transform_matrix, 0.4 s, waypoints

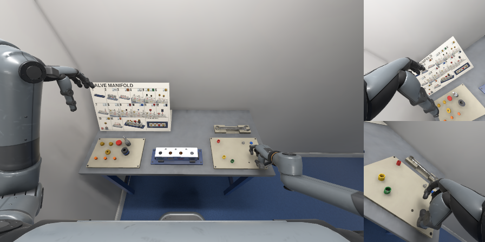R 422 -394 56, 0 0 -100, 100 0 0, 16, tips 18 24 108, 26 69 109, 6 44 74, -13 40 66. L 491 355 437, 0 0 -100, -100 0 0, 96, tips 17 13 122, 29 -106 123, 6 -107 125, -18 -107 121. Base. Head 0 52. Camera 125 0 752, 62 0 -78, 0 -100 0
right matrix: -0.003 1.000 -0.004 0.422 1.000 0.003 0.003 -0.394 0.003 -0.004 -1.000 0.056; gripper: 0.016; thumb: 0.018 0.024 0.108; index: 0.026 0.069 0.109; middle: 0.006 0.044 0.074; ring: -0.013 0.040 0.066
left matrix: 0.000 -1.000 0.000 0.491 -1.000 0.000 -0.001 0.355 0.001 0.000 -1.000 0.437; gripper: 0.096; thumb: 0.017 0.013 0.122; index: 0.029 -0.106 0.123; middle: 0.006 -0.107 0.125; ring: -0.018 -0.107 0.121
base: 0.000 0.000 0.000
head: 0.000 0.900

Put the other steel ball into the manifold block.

right matrix: -0.001 1.000 -0.004 0.419 1.000 0.001 0.002 -0.440 0.002 -0.004 -1.000 0.037; thumb: 0.018 0.023 0.108; middle: 0.006 0.044 0.075
left matrix: 0.000 -1.000 0.000 0.491 -1.000 0.000 0.000 0.356 0.000 0.000 -1.000 0.437
head: 0.002 0.900
